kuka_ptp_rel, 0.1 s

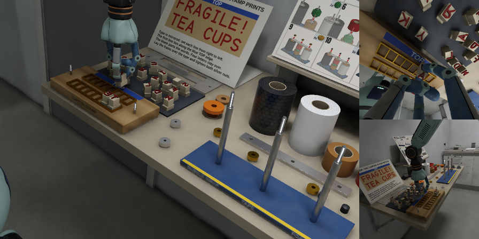R joints -5 19 112 -7 44 90, 411 17 76, -6 -8 -99, 18 -98 7, 27, tips 0 28 102, 16 8 147, -15 9 147. Torso joints 230. Base. Camera -232 -695 589, 66 50 -56, 66 -74 11

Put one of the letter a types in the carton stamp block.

PTP_REL {A1 -0.71, A2 -1.10, A3 2.31, A4 -1.75, A5 0.28, A6 4.05}
GRIP(11.9)
